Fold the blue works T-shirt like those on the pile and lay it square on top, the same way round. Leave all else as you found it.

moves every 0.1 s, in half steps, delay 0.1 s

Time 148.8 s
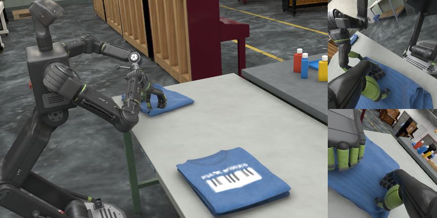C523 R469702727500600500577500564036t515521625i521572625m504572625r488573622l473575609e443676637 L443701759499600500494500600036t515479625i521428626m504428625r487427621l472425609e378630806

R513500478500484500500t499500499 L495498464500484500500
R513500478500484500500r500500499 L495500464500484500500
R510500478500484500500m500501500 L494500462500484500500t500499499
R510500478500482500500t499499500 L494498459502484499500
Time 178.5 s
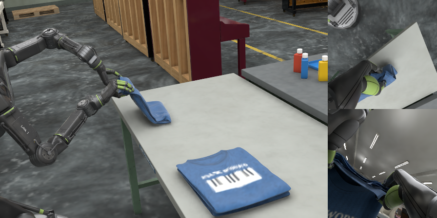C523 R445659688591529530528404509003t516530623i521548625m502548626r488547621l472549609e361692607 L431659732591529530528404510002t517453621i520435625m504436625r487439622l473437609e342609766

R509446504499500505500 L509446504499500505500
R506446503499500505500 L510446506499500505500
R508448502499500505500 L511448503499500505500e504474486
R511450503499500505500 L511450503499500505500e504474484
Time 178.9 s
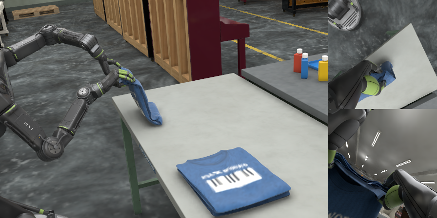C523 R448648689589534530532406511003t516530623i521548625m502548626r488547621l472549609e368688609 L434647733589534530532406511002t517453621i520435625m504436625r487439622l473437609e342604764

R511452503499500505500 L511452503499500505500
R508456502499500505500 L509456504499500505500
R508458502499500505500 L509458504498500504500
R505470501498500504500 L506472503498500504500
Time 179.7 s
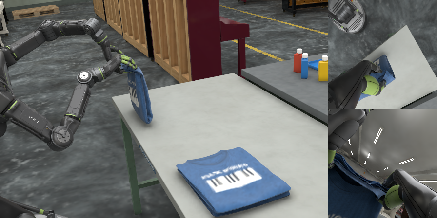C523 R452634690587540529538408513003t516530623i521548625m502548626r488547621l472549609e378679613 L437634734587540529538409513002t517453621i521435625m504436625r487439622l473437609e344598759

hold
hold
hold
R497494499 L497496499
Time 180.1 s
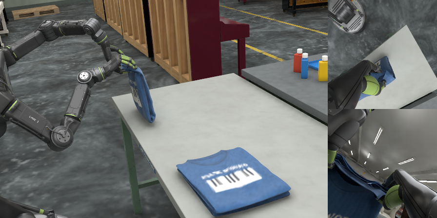C523 R452634690587540529538408513003t516530623i521548625m502548626r488547621l472549609e378679613 L437634734587540529538408513002t517453621i521435625m504436625r487439622l473437609e344598759

R497486499e499488503 L497486499e502488499
R497470499e497474502 L497470499e502472499
R497456499e499460503 L497456499e502460499
R497448499e504454502 L497448499e501456497
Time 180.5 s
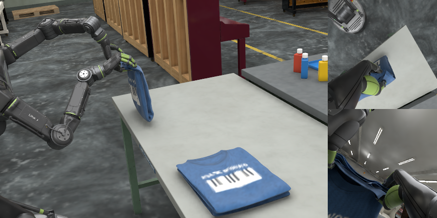C523 R452631690587540529538408513003t516530623i521548625m502548626r488547621l472549609e378677613 L438631734587540529538408513002t517453621i521435625m504436625r487439622l473437609e344595759

R497446499e505452501 L497446499e502456496
R497452499e503454501 L496450498e502458496
R498456497e500458500 L497456499e503460498
R498458497e500460500 L497460499e503462498
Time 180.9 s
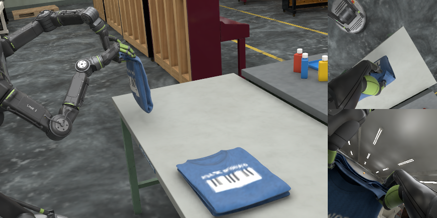C523 R452620690587540529538408513003t516530623i521548625m502548626r488547621l472549609e378666613 L437620734587540529538408513002t517453621i521435625m504436625r487439622l473437609e344585759

R497458499e500460500 L497460499e503462498
R497464499e497462499 L497464499e502464499
R497478499e495474499 L497478499e503474501
hold
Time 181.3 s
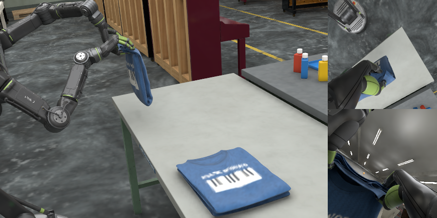C523 R452612690587540529538408513003t516530623i521548625m502548626r488547621l472549609e378658613 L437612734587540529538408513002t517453621i521435625m504436625r487439622l473437609e344576759

hold
hold
hold
hold
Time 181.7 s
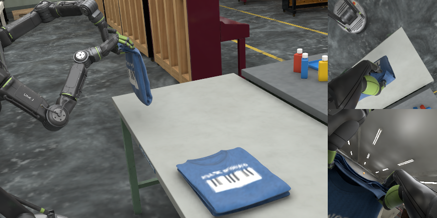C523 R452612690587540529538408513003t516530623i521548625m502548626r488547621l472549609e377657613 L438612734587540529538408513002t517453621i521435625m504436625r487439622l473437609e344574759

hold
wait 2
R503498501502496496500 L496496498500496500500
R508498502505492492500 L494496497502492499500
R513500502504490491500 L494496497502490499500
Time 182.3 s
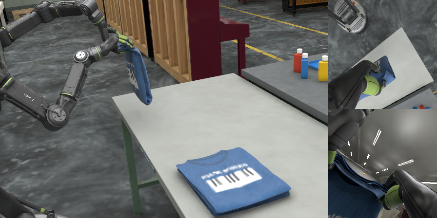C523 R452611691587539530537408513003t516530623i521548625m502548626r488547621l472549609e377657612 L437611735587540530538409513002t517453621i521435625m504436625r487439622l473437609e344574759

R514498504504488491500 L494496494500488500500
R512498505505488492500 L494496494498486501500
R511498503503486494500 L492496495499486503500
R511498503503486494500 L492496495499488503500
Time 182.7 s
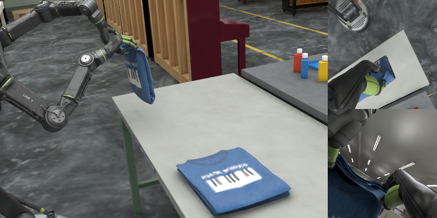C523 R455611692586532539530405513003t516530623i521548625m502548626r488547621l472549609e377657610 L436611734583541537537409517002t517453621i521435625m504436625r487439622l473437609e345573757

R511496503503486494500 L492496495499486503500
R510498506503486494500 L491496493498486504500
R510496506503486494500 L490496492498486504500
R509498507502486496500 L491496493498484504500
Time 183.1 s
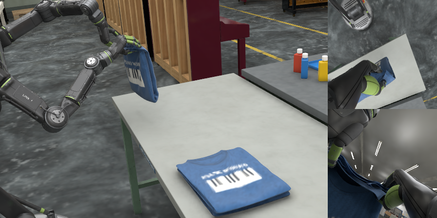C523 R458612694583528548524404514003t516530623i521548625m502548626r488547621l472549609e378656607 L435611733578543545538410521002t517453621i521435625m504436625r487439622l473437609e347573754

R510496506502486496500 L490498492498484504500
R510496506502484496500 L492498491498486504500
R508498505502484499500 L489496490496484505500
R508498505500484500500 L489496490496484505500
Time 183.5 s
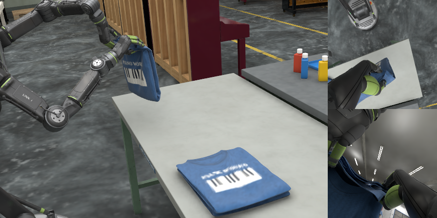C523 R461612696578524558520403514003t516530623i521548625m502548626r488547621l472549609e379655607 L434611732571546553538411527002t517453621i521435625m504436625r487439622l473437609e349572750

R509496507502484499500 L489496490496484505500
R509494507502484499500 L491496489495484503500
R507496508500482500500 L491498489495482503500
R507496508499482498500 L488496488494482506500
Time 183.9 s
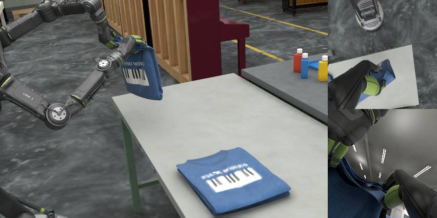C523 R463612697570524567518403516003t517530623i521548625m502548626r488547621l472549609e382652606 L432611730562551560537414535002t517453621i521435625m504436625r487439622l473437609e351572746

R506496506500482500500 L487496487494484506500
R500496500497482502500 L483496480492484507500
R496494493495484503500 L479496473491482505500
R490494487491484505500 L475496466490482506500e507494477
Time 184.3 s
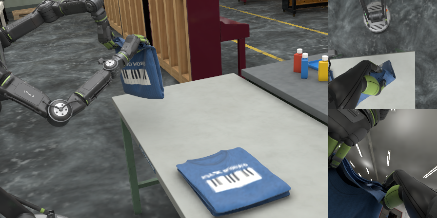C523 R464612699560525576516403520003t517530623i521548625m502548626r488547621l472549609e385647604 L429611727551557565536418544002t517453620i521435625m504436625r487439622l473437609e353572742

R485494483491482508500e522456455 L472496461488482507500
R483492480489482509500e519454454 L468494458488482507500
R482494481486480508500e516452456 L469496456488482507500
R483492480485480506500e514452461 L469496456486482508500
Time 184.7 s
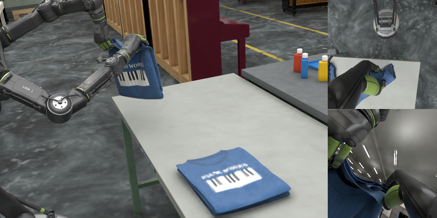C523 R462612696548534581518406529003t517530623i521548625m502548626r488547621l472549609e389638593 L423611718539564566533423555002t516452620i521435625m504436625r487439622l473437609e354571738

R482492478485482506500e510456466 L471496455485482506500
R481494476483482507500e508454467 L470498453485482506500
R480492474481482507500e509448469 L468496449485480506500
R480492470479482508500m503490494 L467496445484482505500
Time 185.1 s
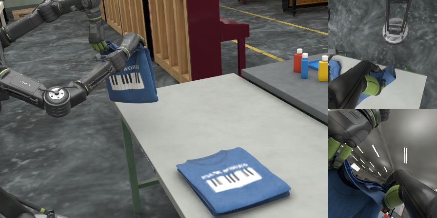C523 R458612690534546582518411542003t517530623i521548625m502547626r488547621l472549609e392628584 L417611707526573563528432567002t516452620i521435626m504436625r487439622l473437609e355570735

R476492468479482508500 L469496439484482505500
R475492466478482506500 L469498439484482505500
R475494466475482505500 L469496439481482504500
R477494465475482505500 L469496439481482504500
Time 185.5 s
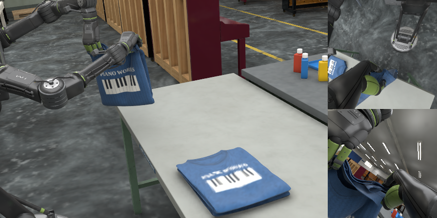C523 R453611683520560577516420558003t517530623i521548625m503547626r488547621l472549609e392617577 L410611694514581557521441578002t516452620i521435626m504436625r487439622l473437609e356571732

R475494466475482505500 L469496439483482503500
R476494468474482504500 L470496441482484501500
R477494469473482502500 L474496444482484501500e501500495
R477494472475484501500 L475498445482484501500e502498492
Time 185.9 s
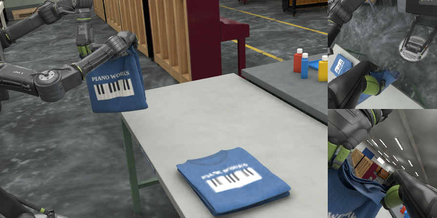C523 R448611674508574566509433574003t518530623i521548625m503547626r488547621l472549609e392609574 L404611680506588547511452587002t516452620i521435626m504435625r487439622l473437609e357572731

R479494473476484503500 L474498448484482500500
R480494477475484501500 L475496450484482500500
R479494480477484500500 L479496452483484499500
R479496480477484500500 L480498454483486499500
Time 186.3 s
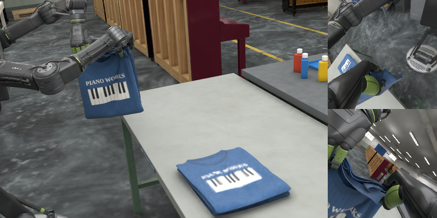C523 R444611667500586552500448586003t518530623i521548625m503547625r488547621l472549609e393603574 L399611667499593537499463593002t516452620i521435626m504435625r487439622l473437609e357572730

R481496479476484498500 L480496454483486499500
R479494480477484497500 L480496454483484499500
R479494480477486497500e505474513 L481498456485484497500
R480496482477486497500e503474512 L483498459485486497500
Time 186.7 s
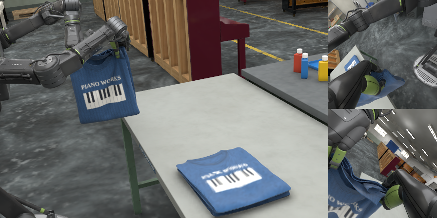C523 R440611661496593536489464593002t518530623i521548625m503546625r488547621l472549609e394598576 L395611656496597524488475596002t516452620i521435626m504435625r487439622l473437609e358573730

R481496483479486496500e504474514 L483496459485488497500e499498498
R479496484479486496500 L484496461486488496500
R482496485478486494500 L485496463485486495500
R482498485478488494500 L486500464486486496500e496490500
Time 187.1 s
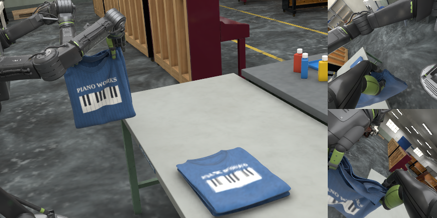C523 R437611656495598520478480595002t518530624i521548625m503546625r488547621l472549609e394592578 L392611646496599514478486597002t516452620i521435626m504435625r487439622l473437609e358572730

R482496485481488495500 L487498466486488496500e492478495
R480496486483488494500 L485496467488488495500e494482494
R482498490483490494500 L487498470488490495500e497492495
R490498494489494497500 L492496482
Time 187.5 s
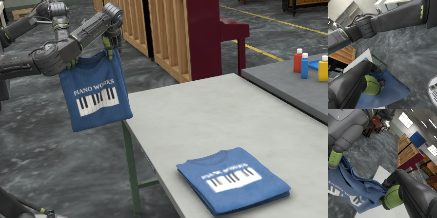C523 R433611652498600505468495595002t518530624i521548625m503546625r488547621l472549609e394589579 L389611638498600504468496595002t516452620i521435626m504435625r487439622l473437609e356569729

R495498499 L495498496497498499500
hold
hold
hold
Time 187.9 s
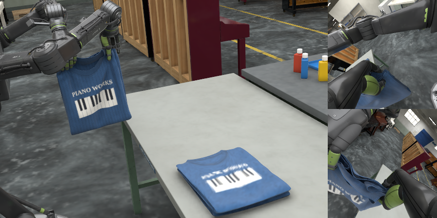C523 R432611651500600500466500594002t518530624i521548625m503546625r488547621l472549609e395588580 L389611635499600500466499594002t516452620i521435626m504435625r487439622l473437609e356568729

L497496502499500498500
R495496503
R493496504
L497498502
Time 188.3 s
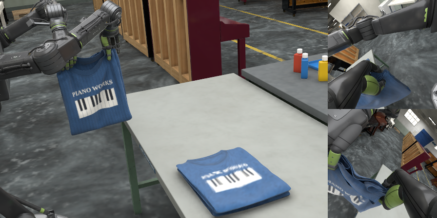C523 R432611651499600500466500594002t518530624i521548625m503546625r488547621l472549609e395588580 L389611635500600500466500594002t515452620i521435626m504435625r487439622l473437609e356568729

hold
hold
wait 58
B501499500
B502496500
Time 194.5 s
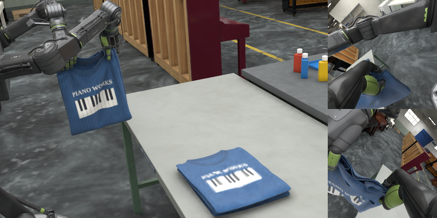C523 R432611651499600500466500594002t518530624i521548625m503546625r488547621l472549609e394588580 L389611635500600500466500594002t515451620i521435626m504435625r487439622l473437609e356568729

B505491500
B507486500
B510481500
B513477500
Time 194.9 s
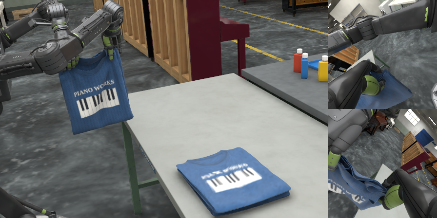C523 R436611648500600500466500594002t518530624i521548625m503546625r488547621l472549609e398588577 L392611632500600500466500594002t515452620i521435626m504435625r487439622l473437609e359568726

B515473500
B517468500
B519464500
B521461500
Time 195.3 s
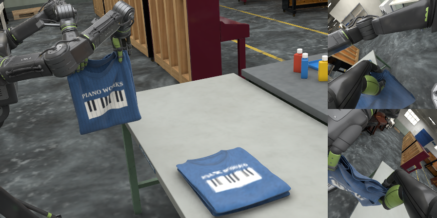C523 R447611638499600500466500594002t518530624i521548625m503546625r488547621l472549609e408588568 L403611622500600500466500594002t516452620i521435626m504435625r487439622l473437609e369568717

B523458500
B525454500
B527451500
B528449501
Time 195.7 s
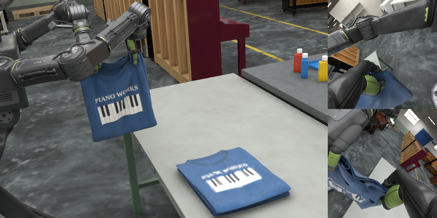C523 R463611623500600500466500594002t518530624i521548625m503546625r488547621l472549609e423588554 L420611607500600500466500594002t516452620i521435626m504435625r487439622l473437609e385568703

B529447501
B530444500
B531442500
B532442500
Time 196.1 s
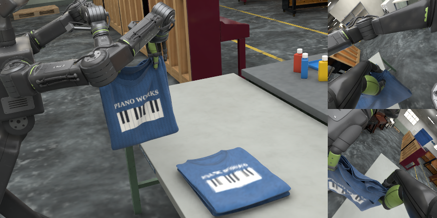C523 R483611605500600500466500594002t518530624i521548625m503546625r488547621l472549609e443588536 L440611589500600500466500594002t516452620i521435626m504435625r487439622l473437609e404568685

B532441500
B532440500
B533440500
B533440500
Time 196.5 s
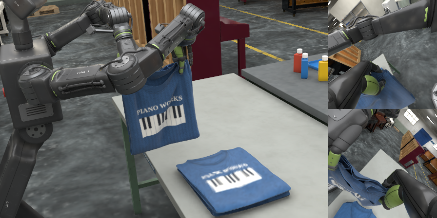C523 R506611585499600500466500594002t518530624i521548625m503546625r488547621l472549609e465588516 L462611568500600500466500594002t516452620i521435626m504435625r487439622l473437609e427568665

B532441500
R497496502 B531442501
B531444501
B530446500
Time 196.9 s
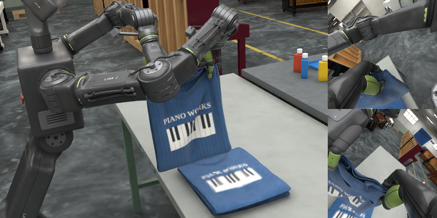C523 R528611565499600500465500594002t518530624i521548625m503546625r488547621l472549609e488588496 L485611549499600500465500594002t516452620i521435626m504435625r487439622l473437609e449568645

B528447500
B527449500
B526453500
B524456500
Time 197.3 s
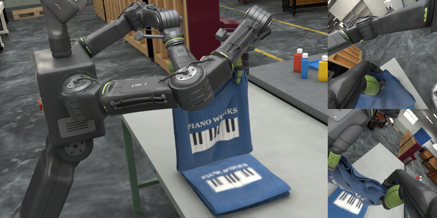C523 R547611548499600500466500594002t518530624i521548625m503546625r488547621l472549609e508588478 L504611531500600500465500594002t516452620i521435626m504435625r487439622l473437609e468568627

B522459500
B520462500
B518466500
B516471500
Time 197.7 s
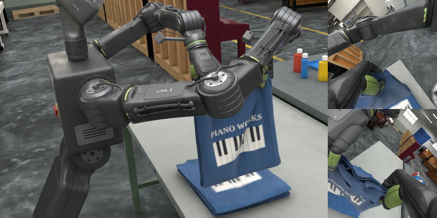C523 R562611534499600500465500594002t518530624i521548625m503546625r488547621l472549609e523588464 L519611518500600500465500594002t516452620i521435626m504435625r487439622l473437609e484568614

B514475500
B512479500
B509483500
B506488500
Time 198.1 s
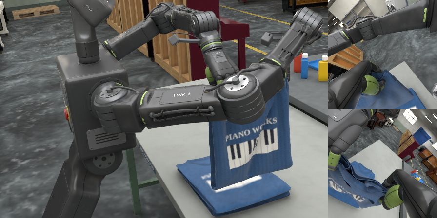C523 R572611526499600500466500594002t518530624i521548625m503546625r488547621l472549609e533588456 L528611510500600500466500594002t516452620i521435626m504435625r487439622l473437609e494568605

B504493501
hold
hold
hold
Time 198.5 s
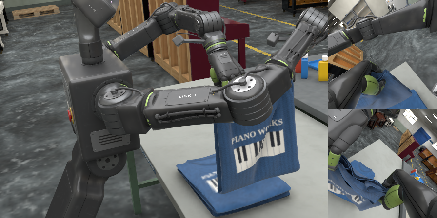C523 R574611524499600500465500594002t518530624i521548625m503546625r488547621l472549609e536588453 L530611508500600500465500594002t516452620i521435626m504435625r487439622l473437609e497568602

hold
hold
hold
hold
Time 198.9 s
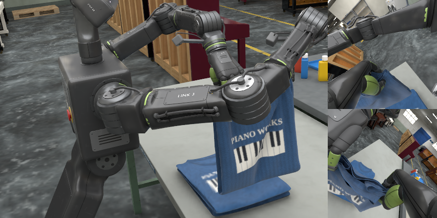C523 R573611525499600500465500594002t518530624i521548625m503546625r488547621l472549609e536588453 L530611508500600500465500594002t516452620i521435626m504435625r487439622l473437609e497568602

hold
hold
hold
hold
